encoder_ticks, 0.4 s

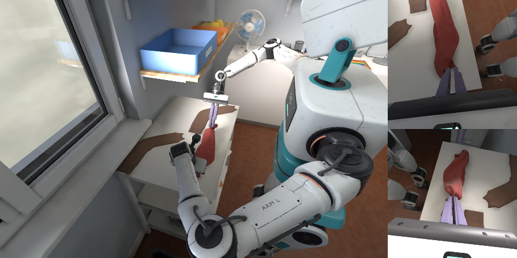R joints 91 60 -112 98 -56 52 -73, 445 -194 874, -2 58 -81, 100 4 0, 4. L joints 79 47 -96 105 -85 58 -38, 432 108 854, -2 -42 -91, -100 3 1, 11. Torso joints 375. Base. Camera 254 578 1545, 27 -70 -66, -94 -34 -2
3080,2735,770,3165,1412,2638,1215,4,2946,2588,953,3242,1076,2709,1612,11,375,0,0,2048

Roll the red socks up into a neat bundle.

3049,2705,754,3147,1377,2604,1225,0,2923,2533,928,3232,1027,2670,1666,2,376,0,0,2048
